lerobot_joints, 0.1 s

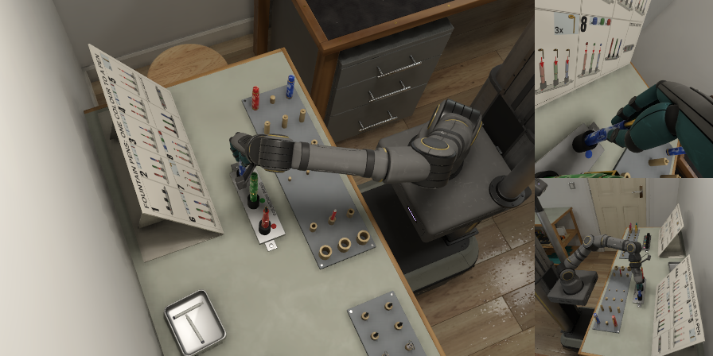R joints -42 54 -81 69 23 73 56, 563 -93 964, 0 0 -100, 19 -98 0, 5, tips 13 31 104, 18 48 106, 4 47 105. Torso joints 435. Base. Camera 776 476 2148, -19 -39 -90, -92 38 3
{"j1.pos": -41.9, "j2.pos": 53.9, "j3.pos": -80.7, "j4.pos": 69.3, "j5.pos": 23.2, "j6.pos": 73.2, "j7.pos": 56.1, "grip.pos": 6, "thumb_x.pos": 13.2, "thumb_y.pos": 30.5, "thumb_z.pos": 104.4, "index_x.pos": 17.7, "index_y.pos": 48.4, "index_z.pos": 106.0, "middle_x.pos": 3.6, "middle_y.pos": 46.8, "middle_z.pos": 105.0, "t1.pos": 434.6, "forward.pos": 0.0, "left.pos": 0.0, "turn_left.pos": 0.0}

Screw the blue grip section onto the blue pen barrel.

{"j1.pos": -33.7, "j2.pos": 59.9, "j3.pos": -80.5, "j4.pos": 55.1, "j5.pos": 24.2, "j6.pos": 88.8, "j7.pos": 71.5, "grip.pos": 0, "thumb_x.pos": 16.0, "thumb_y.pos": 43.5, "thumb_z.pos": 99.4, "index_x.pos": 16.6, "index_y.pos": 37.9, "index_z.pos": 101.7, "middle_x.pos": 3.5, "middle_y.pos": 42.6, "middle_z.pos": 102.8, "t1.pos": 434.9, "forward.pos": 0.1, "left.pos": 0.1, "turn_left.pos": 0.0}
